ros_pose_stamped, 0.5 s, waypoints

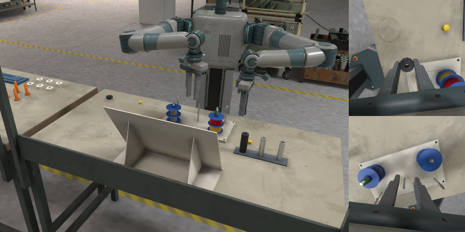R 582 -66 166, 1 0 -100, -60 -80 -1, 36. L 529 172 85, -1 0 -100, 97 -23 -1, 34. Base. Camera 1898 99 787, -86 -16 -48, -19 98 2
right_pose: {position: {x: 0.5820, y: -0.0660, z: 0.1662}, orientation: {x: -0.949, y: 0.316, z: -0.004, w: 0.002}}
right_gripper: {position: 0.0362}
left_pose: {position: {x: 0.5291, y: 0.1716, z: 0.0850}, orientation: {x: -0.783, y: -0.622, z: 0.002, w: 0.002}}
left_gripper: {position: 0.0345}
base: {forward: 0.0000, left: 0.0000, turn_left: 0.000}

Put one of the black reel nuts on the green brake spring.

right_pose: {position: {x: 0.5292, y: -0.1999, z: 0.1455}, orientation: {x: -0.946, y: 0.323, z: 0.000, w: 0.000}}
left_pose: {position: {x: 0.5587, y: 0.1355, z: 0.1225}, orientation: {x: -0.372, y: -0.928, z: 0.001, w: 0.000}}
left_gripper: {position: 0.0246}
base: {forward: 0.0004, left: -0.0004, turn_left: 0.000}
